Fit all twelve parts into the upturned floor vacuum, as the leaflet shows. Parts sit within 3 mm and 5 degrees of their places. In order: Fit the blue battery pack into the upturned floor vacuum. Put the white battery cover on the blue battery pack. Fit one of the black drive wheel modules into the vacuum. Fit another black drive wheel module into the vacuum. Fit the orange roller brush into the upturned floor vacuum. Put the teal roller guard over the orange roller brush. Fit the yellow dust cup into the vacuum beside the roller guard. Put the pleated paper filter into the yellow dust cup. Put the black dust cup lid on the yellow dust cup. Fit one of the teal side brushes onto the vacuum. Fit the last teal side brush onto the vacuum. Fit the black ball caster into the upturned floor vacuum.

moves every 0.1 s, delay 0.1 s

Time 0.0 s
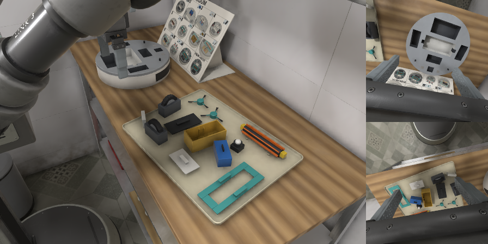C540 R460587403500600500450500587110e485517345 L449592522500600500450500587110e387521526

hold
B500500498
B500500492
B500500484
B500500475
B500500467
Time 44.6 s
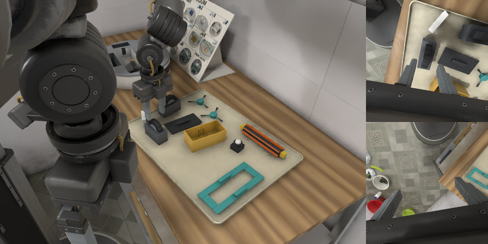C540 R476587304500600500516500599110e482501246 L479644427500600500577500564042e492552482

hold
hold
hold
L500503500
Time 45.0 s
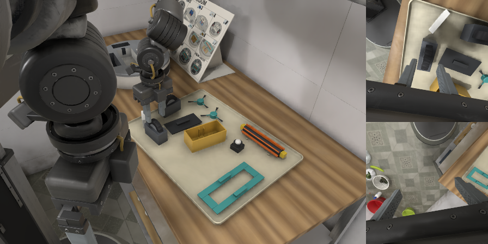C540 R476587304500600500516500599110e482501246 L479646427500600500577500564042e491554482

L500508499
L499515499
L499519499
L499517500
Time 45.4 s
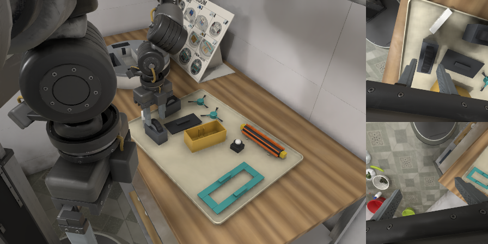C540 R476587304500600500516500599110e482501246 L479650426500600500577500564042e491555482

L499511500
L499505500
L500502500
hold
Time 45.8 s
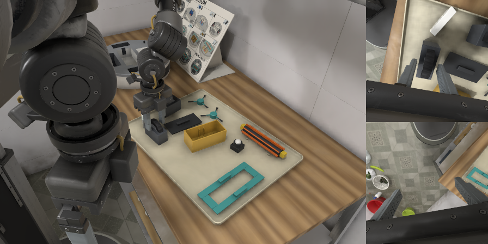C540 R476587304500600500516500599110e482501246 L479654426500600500577500564042e489559482

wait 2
L500500500500500500460
L500500500500500500460
L500500500500500500460
L500499500500500500461
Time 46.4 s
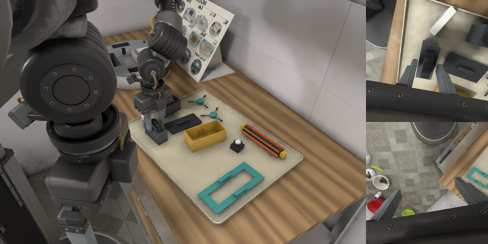C540 R476587304500600500516500599110e482501246 L479654426500600500577500564032e489559482

hold
hold
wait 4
L499496499
L499492499
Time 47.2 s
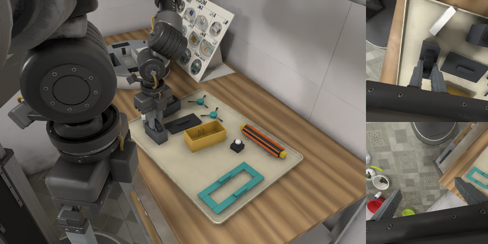C540 R476587304500600500516500599110e482501246 L479654426500600500577500564016e489559482

L500483499
L500475500
L500464500e511476499
L500458500e515467497
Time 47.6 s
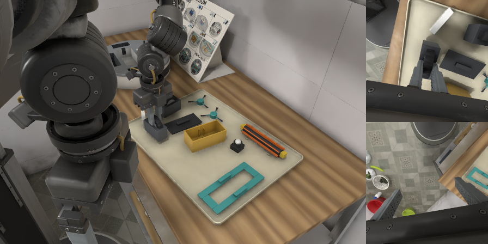C540 R476587304500600500516500599110e482501246 L479649426500600500577500564016e491556482

L499459504500501500500e513463499
L497467508500503500500
L495479512500504500500
L495488513500505500500e493483511
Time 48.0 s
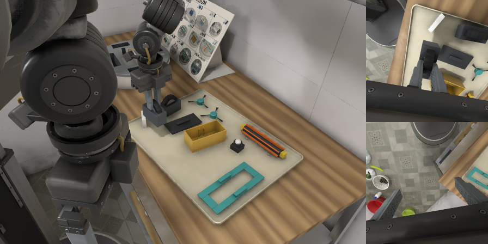C540 R476587304500600500516500599110e482502246 L478634427500600499578500563016e494544482

L495494513500505501500e497476507
L495495511500505501500e507460497
L494495518500507500500e502454501
L490497531501512499500
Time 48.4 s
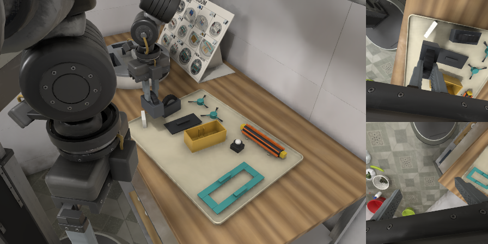C540 R476587304500600500516500599110e482501246 L476631432500600499582501558016e493534485

L484499544500516500500e437498555
L480499551500519500500e408516568
L479501557500520500500e394519562
L478501558501520499500
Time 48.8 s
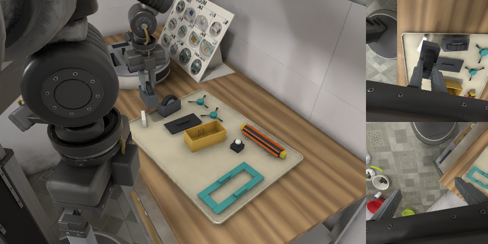C540 R476587304500600501516499599110e482501246 L472630446500600499591501541016e475530501

L479501553501520500500
L480499550501521500500
L480499551501521500500
L480500553500521499500
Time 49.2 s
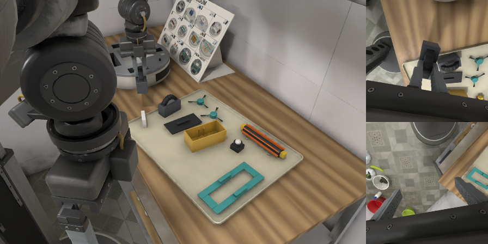C540 R476587305500600500516500599110e483501246 L465631465500600499598500519016e438531514

L479501556500521499500
L481500555500521500500
L482499554501521500500
L482499552501521500500
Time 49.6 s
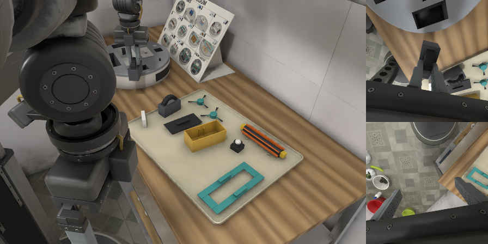C540 R476587304500600500516500599110e483501246 L456631488500600499599500488016e412529515

L481500552501521499500
L479501554501521500500e474494494
L479500556500521500500
L479500555500521500500
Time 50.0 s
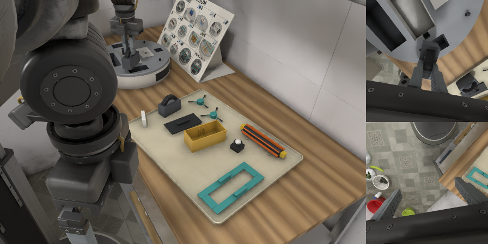C540 R476587304500600500516500599110e483501246 L449631508500600499592500462016e400526512

L480499553501521500500
L480499553501521499500e498495499
L480498553501521500500
L480498553501520500500
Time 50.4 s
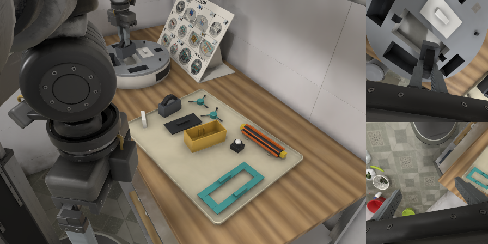C540 R476587304500600500516500599110e483501246 L442631527500600499581500441016e397523512

L481498553501520500500
L482499549501519500500
L484499543500517500500e518504504
L486500537500515500500
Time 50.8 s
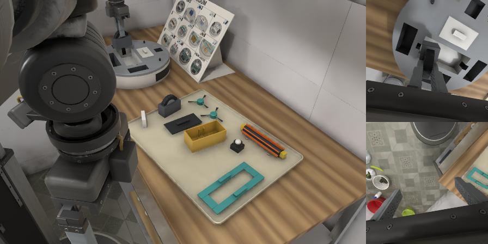C540 R476587304500600500516500599110e483501246 L434631549500600499560499420016e402521513

L490503529501512500500
L492508521501508500500
L496513513501505500500
L499512506
